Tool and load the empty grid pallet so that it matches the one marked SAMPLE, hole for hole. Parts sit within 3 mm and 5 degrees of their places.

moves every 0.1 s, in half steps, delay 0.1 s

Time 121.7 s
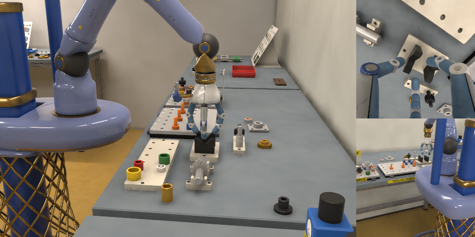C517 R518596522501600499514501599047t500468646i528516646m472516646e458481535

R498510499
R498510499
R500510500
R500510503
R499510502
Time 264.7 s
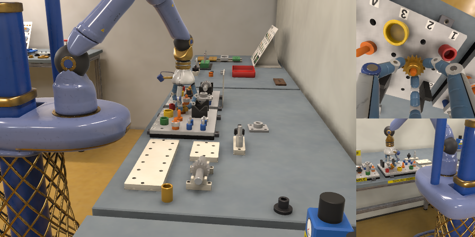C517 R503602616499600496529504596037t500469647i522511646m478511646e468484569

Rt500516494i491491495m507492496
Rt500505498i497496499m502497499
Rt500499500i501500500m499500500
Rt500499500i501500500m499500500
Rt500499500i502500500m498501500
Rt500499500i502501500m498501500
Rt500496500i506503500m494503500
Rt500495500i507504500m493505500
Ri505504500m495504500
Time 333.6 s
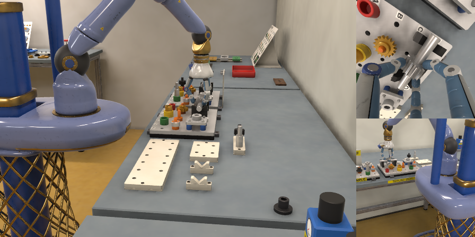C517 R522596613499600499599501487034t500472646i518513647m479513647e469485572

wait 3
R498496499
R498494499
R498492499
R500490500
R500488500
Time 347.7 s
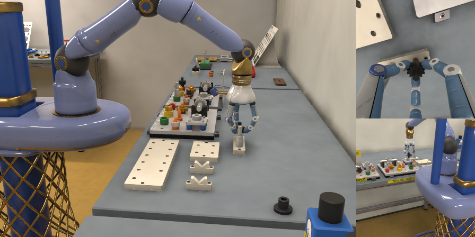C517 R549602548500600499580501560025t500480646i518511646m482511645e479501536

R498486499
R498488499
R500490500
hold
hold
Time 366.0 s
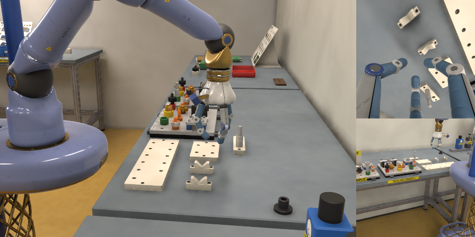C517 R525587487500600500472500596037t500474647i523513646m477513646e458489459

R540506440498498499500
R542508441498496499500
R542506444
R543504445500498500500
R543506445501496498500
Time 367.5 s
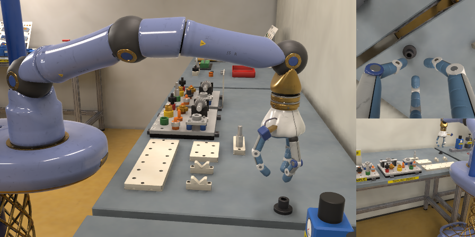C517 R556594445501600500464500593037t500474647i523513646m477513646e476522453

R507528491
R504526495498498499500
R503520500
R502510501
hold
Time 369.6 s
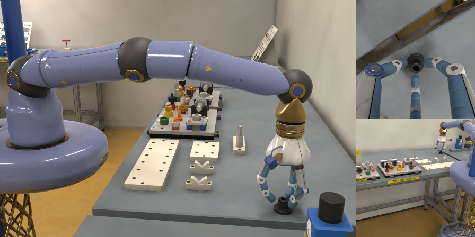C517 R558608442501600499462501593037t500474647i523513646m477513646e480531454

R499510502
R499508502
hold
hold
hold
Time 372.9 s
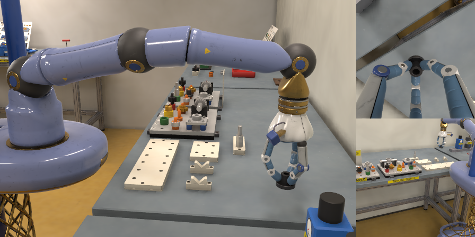C517 R558593442501600500462501593018t500484646i515509646m485509646e479526456

R489470524500498500500e483468489
R481482536
R479488542
R478492547500498500500
R479496549
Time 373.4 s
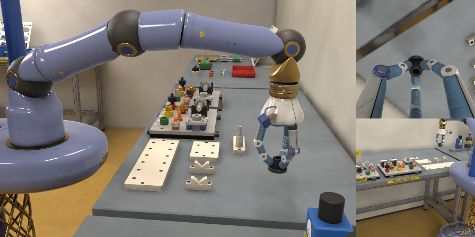C517 R554588451501600499461501592018t500484646i515509646m485509646e475517454

R479500549502498501500
R477500551502498501500
R479498552
R479498555500498500500
R480500558
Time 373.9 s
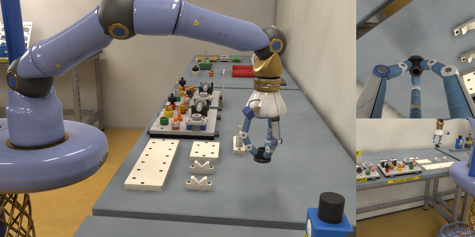C517 R549588464501600499460501591018t500484646i515509646m485509646e471508455

R477498558502498501500
R475496557502498501500
R477498558
R477498561502496501500
R474498561
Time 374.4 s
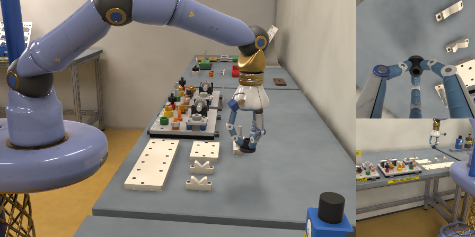C517 R542588480501600499458501591018t500484646i515509646m485509646e469502458

R473496560500498500500
R476496560500498500500e498488516
R480496561
R478498559502498501500
R474498561
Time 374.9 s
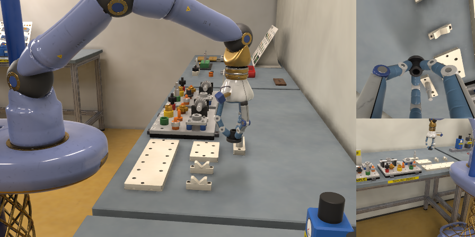C517 R536588497501600499456501590018t500484646i515509646m485509646e468498464

R476498563500496500500
R478500564
R476500565
R475500564502498501500
R473498563
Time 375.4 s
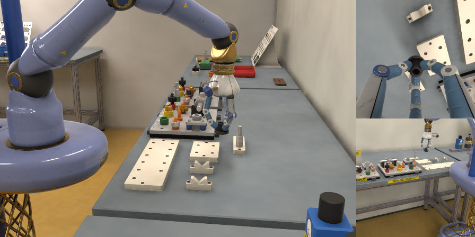C517 R529588514501600499454501589018t500484646i515509646m485509646e468494471

R472496564500498500500
R473498563500496500500
R476502563
R480502561
R480500561501498498500
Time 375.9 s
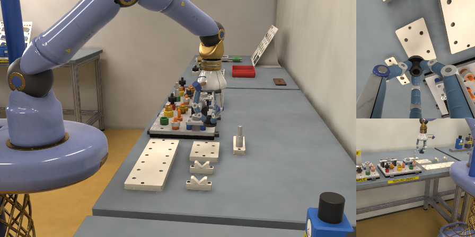C517 R522588531501600499452501588018t500484646i515509646m485509646e469493480

R477498558e506504525
R475498557502498501500e506504525
R475498557502498501500e505502529
R474498559500498500500e504502534
R475500557500498500500
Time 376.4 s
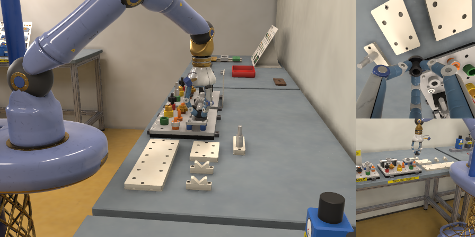C517 R516588547501600500450501587018t500484646i515509646m485509646e470493488

R478502557500498500500
R478502554500498500500
R479500552
R480498551503498500500
R482498549503496500500
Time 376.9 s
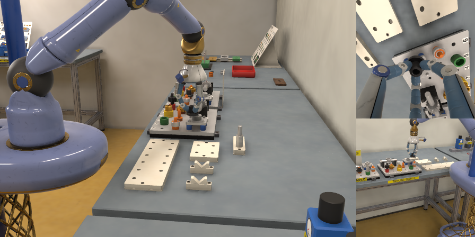C517 R510589562501600499449501586018t500484646i515509646m485509646e471495498

R481496546
R482494545500498500500
R484496543
R484500543
R483500540
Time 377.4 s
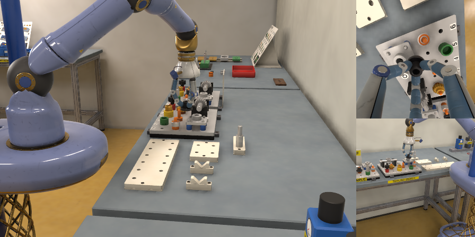C517 R505588575501600500447501585018t500484646i515509646m485509646e471497506

R486498537
R485498534
R487498533
R486498530
R490500528
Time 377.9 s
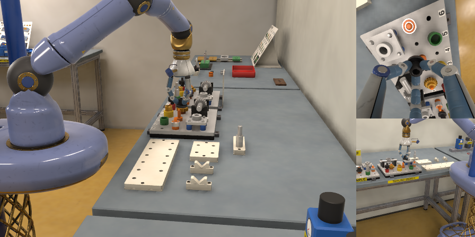C517 R501588585501600500447501585018t500484646i515509646m485509646e471499514

R490502525
R491504524
R493506515
R495508509500498500500
R498506503
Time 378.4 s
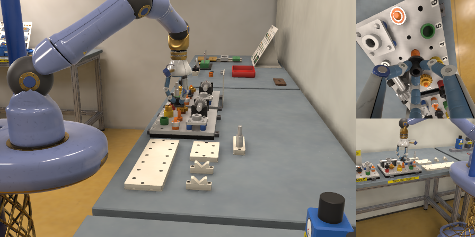C517 R499590591501600500447501585018t500484646i515509646m485509646e471501519

hold
hold
Ri479488487m519487488
hold
R501500498
R501502498
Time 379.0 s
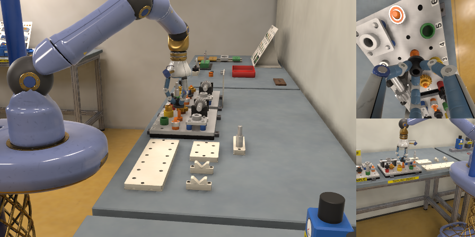C517 R499590591501600500446501584018t500484646i515509646m485508646e471502519

R501502498
R501502496
R499502494
R498502496498500499500
R498502499
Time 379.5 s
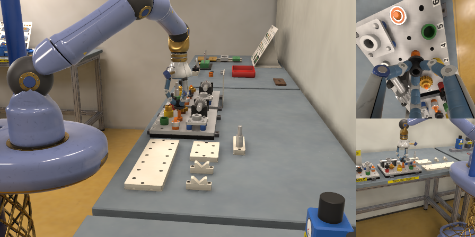C517 R499591590501600500446501584018t500484646i515509646m485508646e471502519

R501502498
R501500498
hold
hold
hold
R500502500
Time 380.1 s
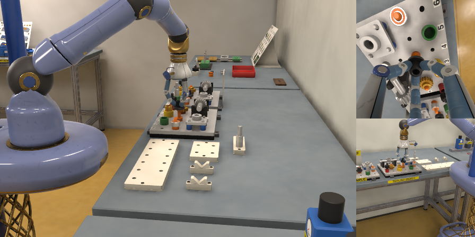C517 R499592590501600499446501584018t500484646i515509646m485508646e471502519

R500504500
R498504499
R500504497
R501504498i480487487m520488488
R501506498
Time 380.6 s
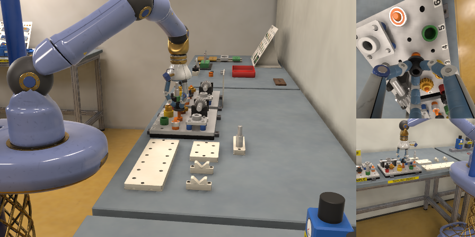C517 R499593590501600499446502584018t500484646i515509646m485508646e471502519

R500506500e508508496
R500506500e507508498
R500508500
R499508502
R499508502
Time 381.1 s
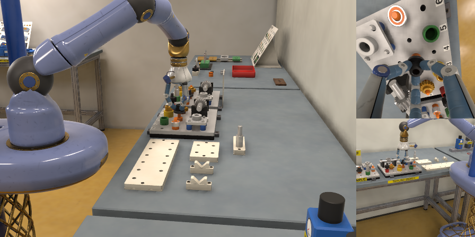C517 R499595590501600499446502584018t500484646i515509646m485509646e472504519

R498508499
R498510499
R500510497
R501508498
R501508498
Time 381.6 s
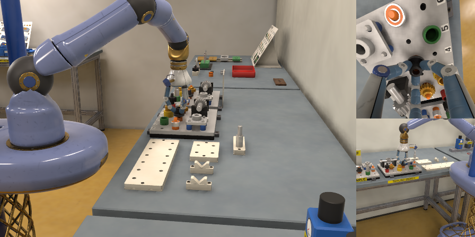C517 R499598589501600499447502584018t500484646i515509646m485509646e473505519

R498506499
R498506499
R500506500
R502506501
R500504500
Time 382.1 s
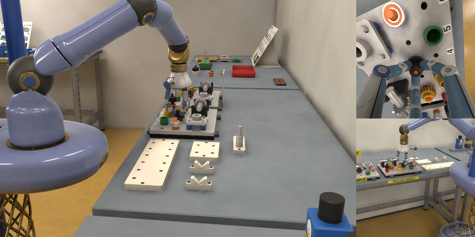C517 R499600590501600499446501584018t500484646i515509646m485509646e473506520

R500504500
hold
R500500500
hold
R500500500
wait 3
Rt500515492i482488488m518490489
Rt500507497i491494496m508495496
Rt500499500i500500501m500500501
Rt500499500i501501500m499500500
Rt500499500i501501500m499501500
R501502498t500498499i501501499m498501499
Rt500497499i503502499m497502499
Rt500492500i507504500m493504500
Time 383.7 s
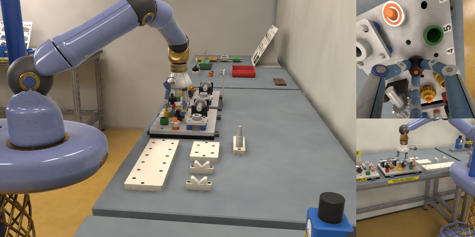C517 R499600590501600499446501584023t500481647i517510647m483510646e473506520

Rt500494500m495503500
Ri503502501m497502501
Rt500499500i501500500
hold
hold
R500490500
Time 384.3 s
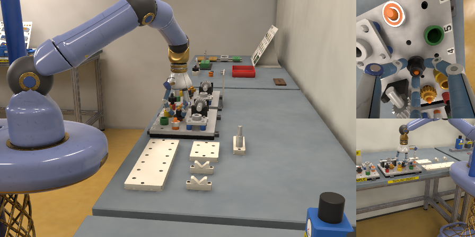C517 R499601589501600499446501584036t500474646i523513647m478513647e473506520

R500480500
R500470500
R500464500t500499500m499500500
R500460497
R505460491
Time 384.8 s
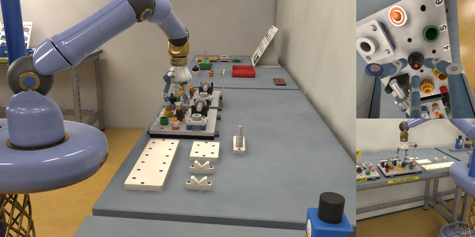C517 R499594589502600499446501584037t500474646i523513646m477513647e472503519

R517474475500502500500
R528488461500504500500
R534498453500504500500
R537502450499504502500
R541502448499504502500
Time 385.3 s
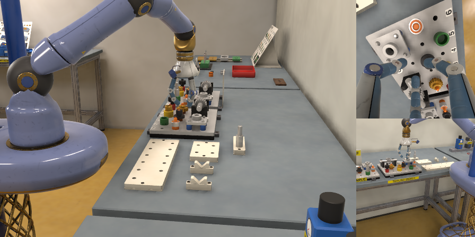C517 R506589581502600499449501586037t500473646i523513646m477513647e472500513

R542500447500506500500
R542498447500506500500
R545498446500504500500
R546500445500504500500
R545500444500506500500
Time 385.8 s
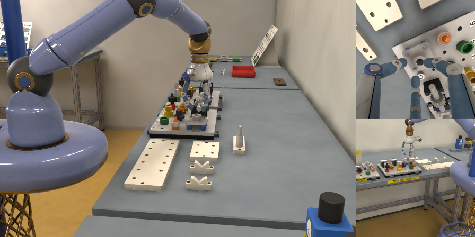C517 R518589566501600500453501588037t500473646i523513646m477513647e474500504

R542496444500506500500
R542494444500504500500e508506468
R542494447498504499500e509510469
R541498448498506499500e508510473
R538500451500506500500e506510479
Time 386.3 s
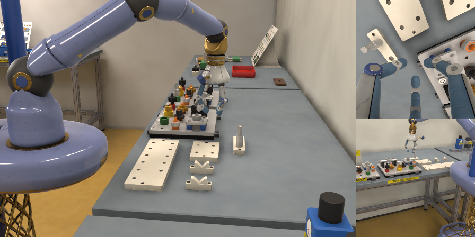C517 R529588552501600499457501590037t500473646i523513646m477513647e476502496

R539500454500504500500
R536500455500504500500
R533502455500504500500
R531502458498504499500
R530500462498504499500
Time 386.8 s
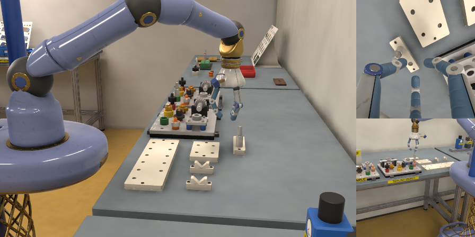C517 R539588539500600500461500592037t500473646i523513646m477513647e478505491

R527500466
R525502471
R519506479
R511510486
hold
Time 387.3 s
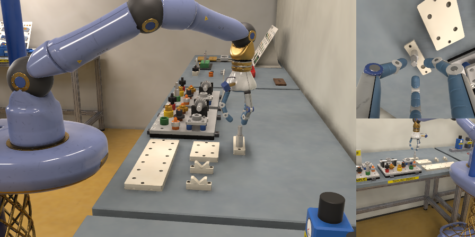C517 R546589531501600499462501592037t500473646i523513646m477513647e480508489

hold
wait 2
R500500500
R500504500
R501508498
R500510500
